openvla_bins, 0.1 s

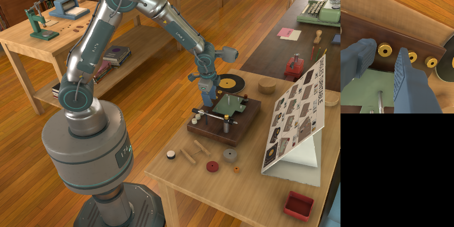R 183 -70 1322, 21 60 77, 42 -77 48, 31. Base. Camera 876, -10 -77 -63

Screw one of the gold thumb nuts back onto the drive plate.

128 129 128 128 128 128 88 128 128 128
